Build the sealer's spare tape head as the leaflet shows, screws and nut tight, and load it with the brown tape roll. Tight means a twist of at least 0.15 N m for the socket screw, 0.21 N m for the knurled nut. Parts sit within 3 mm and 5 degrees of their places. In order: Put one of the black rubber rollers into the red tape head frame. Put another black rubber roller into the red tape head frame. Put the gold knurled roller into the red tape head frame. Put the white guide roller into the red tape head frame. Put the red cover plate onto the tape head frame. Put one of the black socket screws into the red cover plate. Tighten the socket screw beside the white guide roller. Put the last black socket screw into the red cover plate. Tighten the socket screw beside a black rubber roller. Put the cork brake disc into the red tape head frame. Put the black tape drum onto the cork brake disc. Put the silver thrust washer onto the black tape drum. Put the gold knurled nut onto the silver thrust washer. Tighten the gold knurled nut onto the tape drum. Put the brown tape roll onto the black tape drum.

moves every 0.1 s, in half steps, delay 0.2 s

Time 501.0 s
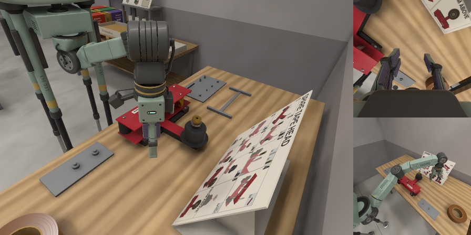C538 R487591341500600500514500401058e468557425

R463502479
R453502475
R445502470
R436504465
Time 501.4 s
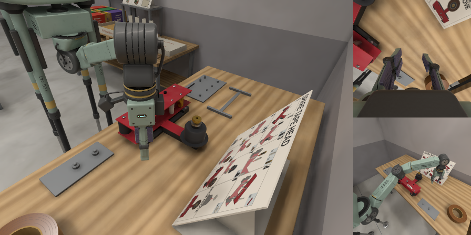C538 R482591338500600500514500401050e467557423

R429506461
R425508459
R421508458
R419506457
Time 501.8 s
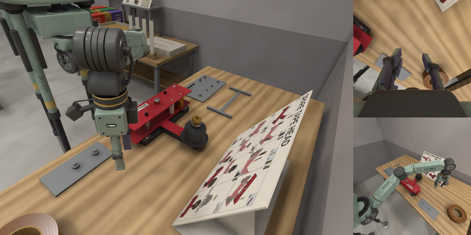C538 R466592329501600500514500401050e461557414

R420506456
R420508456
R422510456
R421514454
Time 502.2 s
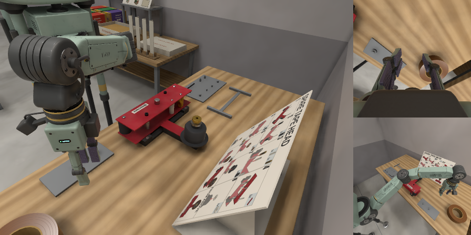C538 R450594321501600500514500401050e455557407

R426520457
R437532463
R447542469
R460546476
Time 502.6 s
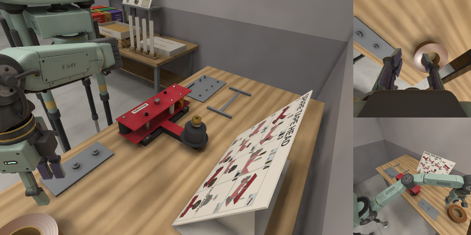C538 R433597311501600500514500401050e446559397

R472546484
R482540490
R488534492
R491526495
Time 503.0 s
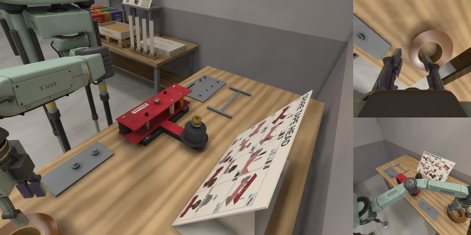C538 R424606305501600500514500401050e441564392

R495514496
R498506499
hold
R502500501
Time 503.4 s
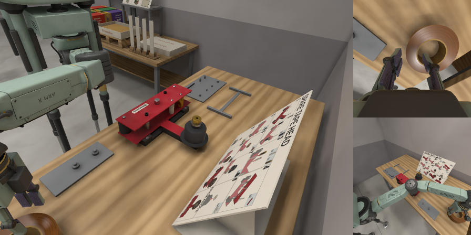C538 R422612304500600500514500401050e441566391

hold
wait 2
R500506500
R497512501
R499520502502500501500
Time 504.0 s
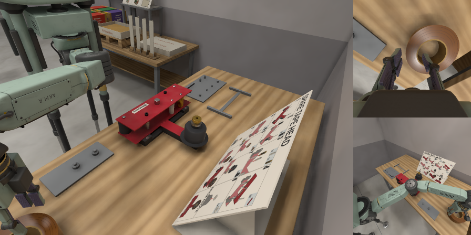C538 R422612304500600500514500401050e441566391

R502524501
R501526498
R500522500
R500516500
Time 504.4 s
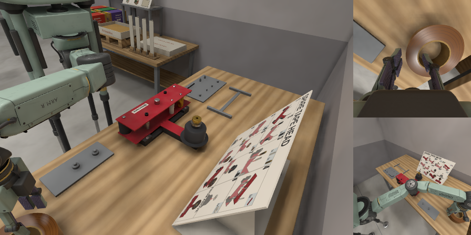C538 R422617304500600501514501401050e442569391

R500510500
R500506500
hold
hold
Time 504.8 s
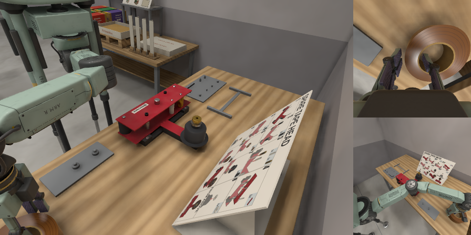C538 R422620304500600501514501401050e443570391

hold
R500500500499500502465
hold
hold
hold
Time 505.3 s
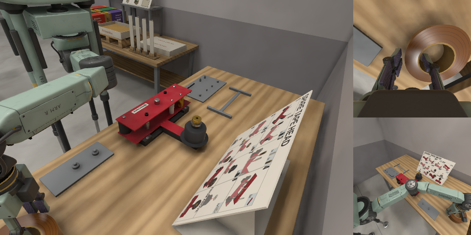C538 R422620304499600500514500401049e443570391

hold
hold
hold
hold
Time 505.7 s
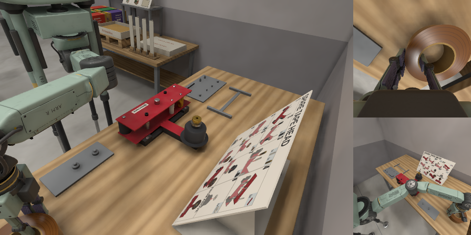C538 R422620304499600500514500401032e443570391

hold
hold
R500494500
R500488500
R500478500
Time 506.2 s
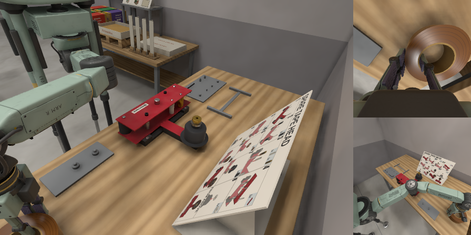C538 R422620304499600500514501401032e443570391

R498468499
R498460499
R498456499
R500468500
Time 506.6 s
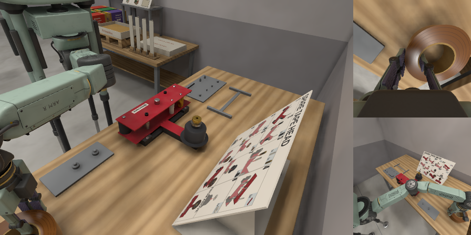C538 R422615304499600501514501401032e442568391

hold
R501498498498500499500
hold
R500494500
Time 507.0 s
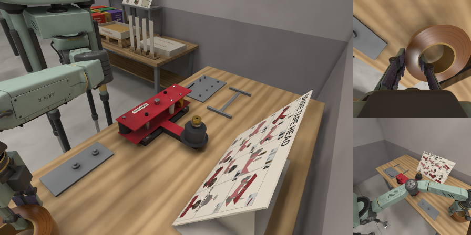C538 R422611304499600501514501401032e441566391

R500484500496500499500
R500470500
R500456500
R502450501
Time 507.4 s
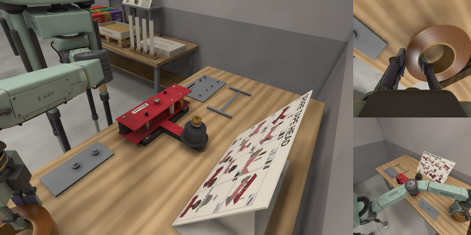C538 R422608304500600500514500401032e440565391

R505446504
R511438510
R522434522
R534438531
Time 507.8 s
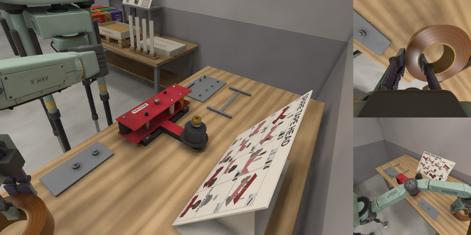C538 R423599305500600500514500401032e438561391

R545448541
R551464547
R560480554
R563490558
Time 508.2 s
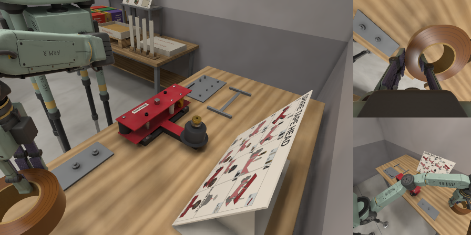C538 R433587314500600500514500401032e445554399

R565494556498500499500
R561494555
R561494557
R560496559
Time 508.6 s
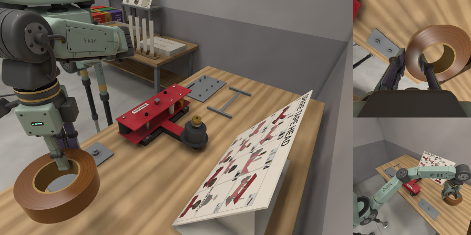C538 R447585326500600499514499401032e457553412

R564496560
R562496559
R565496558
R561498555
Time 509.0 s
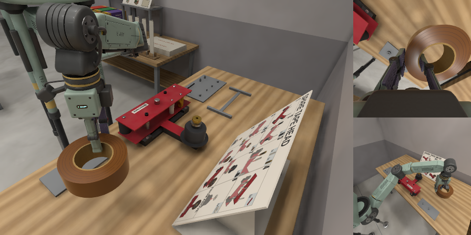C538 R458585338500600499514499401032e464553422

R561498555
R563498558498500499500
R565496558
R566496559
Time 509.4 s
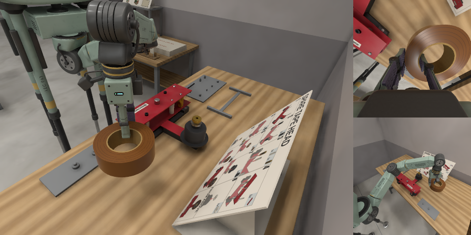C538 R474585352500600499514499401032e472554438

R565496558
R564496560
R560496559
R560496559
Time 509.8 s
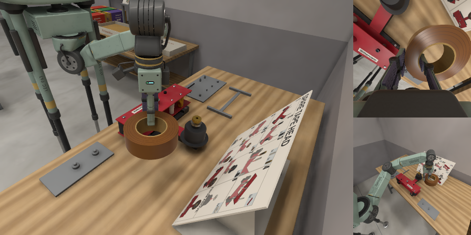C538 R488585365500600499514499401032e475556449

R562498559
R561498555
R561496557
R559494556
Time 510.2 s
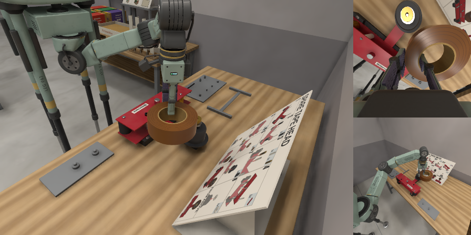C538 R502586378500600499514499401032e477557459

R559494556
R553496550
R543510540
R531524528
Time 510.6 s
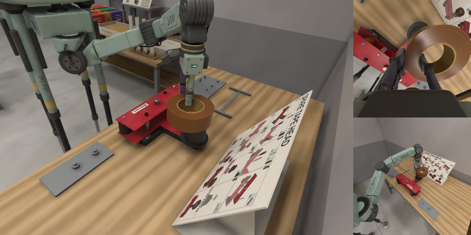C538 R513585388500600499514499401032e478558464

R518532515e502506520
R506534506e498496518
R499530502
R498522499
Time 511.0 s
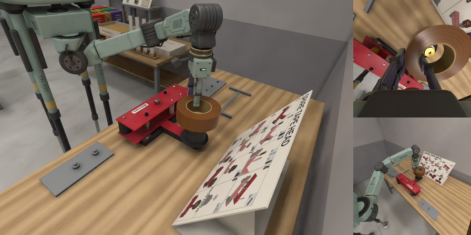C538 R519592394500600499514499401032e478559470

R500514500
R502508501
hold
hold
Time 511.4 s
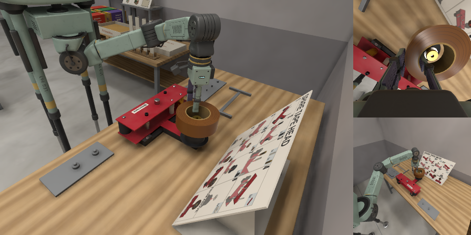C538 R518596394500600499514499401032e478561471

hold
hold
hold
R499494502
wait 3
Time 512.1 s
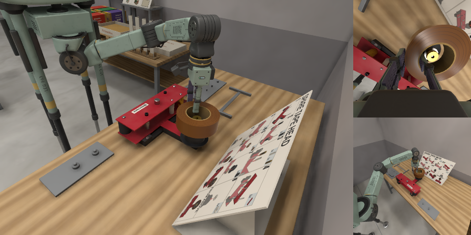C538 R519596394500600499514499401032e478561471

R498498499
R498500499
R497502497
R498504499
R498506499
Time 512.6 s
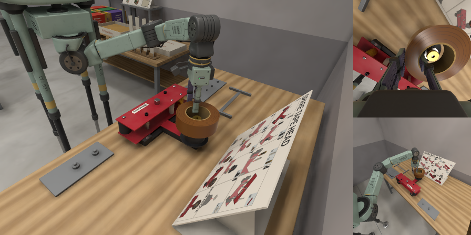C538 R518597394500600499514499401032e478561471

R500506500
R499506497
R498504499
R498504499
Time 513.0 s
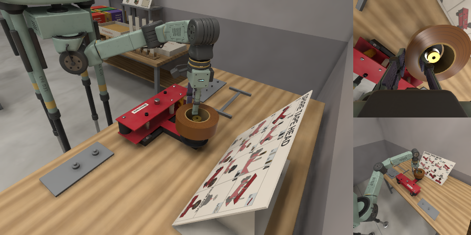C538 R518599394500600499514499401032e479562472

R500506500
R500506500
R501506498
R501506498
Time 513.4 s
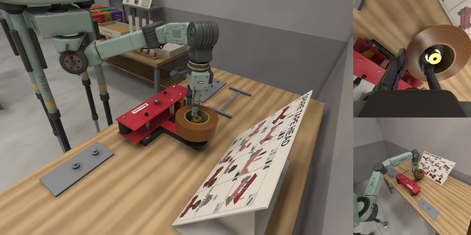C538 R518601394500600499514499401032e479563472

R499506497
R498506499
R500506500
R500506500
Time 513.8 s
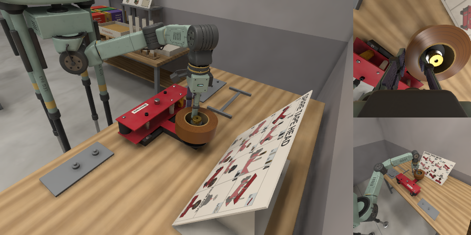C538 R518603394500600499514499401032e479564473

R500504500
R500504500
hold
hold
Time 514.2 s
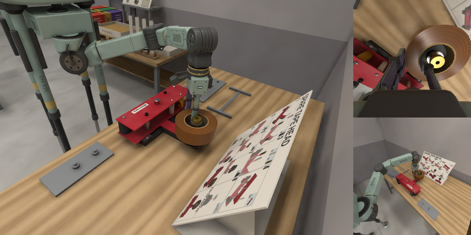C538 R518605394500600499514499401032e479565473

hold
R500500500500500500514
R500500500500500500505
hold
hold
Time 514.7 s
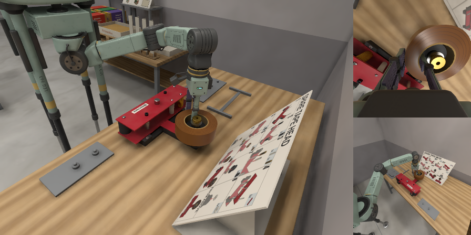C538 R518605393500600500514500401036e479565473

hold
hold
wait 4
R500502500
hold
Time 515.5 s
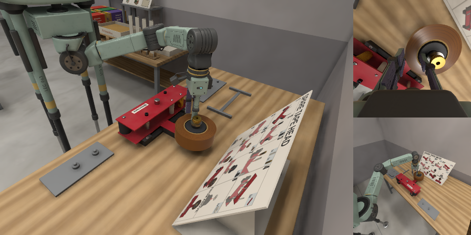C538 R518605394500600499514499401037e479565473

hold
hold
R499492502
R501484504
R501474504
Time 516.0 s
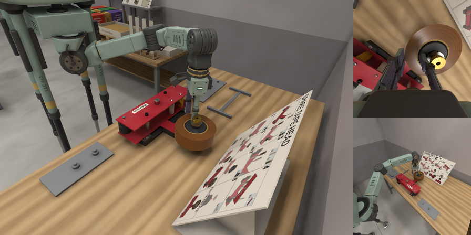C538 R518605394500600499514499401037e479565473

R499466504
R497454501
R498444499
R490436499
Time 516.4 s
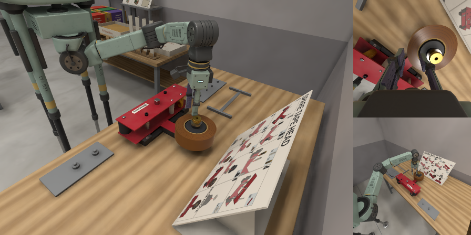C538 R518599395500600499514499401037e479563473

R482434498
R485456499
hold
hold
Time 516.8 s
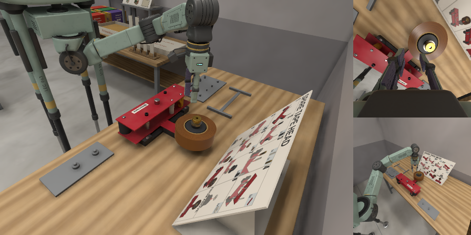C538 R515585394500600499514499401037e476555470

hold
R467486497500504500540
R435476492500508500540
R420478492500508500540
